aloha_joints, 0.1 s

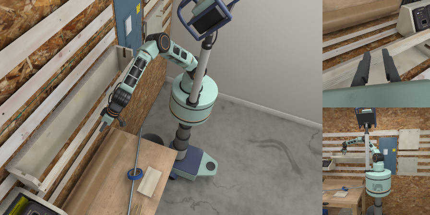R joints -42 42 47 75 -56 53 97, 342 681 655, 36 40 -84, -12 91 38, 25. Torso joints 540. Camera -110 1159 1642, 18 -59 -79, -93 -36 5
[-0.733, 0.735, 0.815, 1.300, -0.976, 0.918, 1.693, 0.31, 0.540]

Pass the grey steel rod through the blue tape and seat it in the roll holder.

[-0.773, 0.795, 0.787, 1.349, -1.045, 0.864, 1.590, 0.36, 0.540]
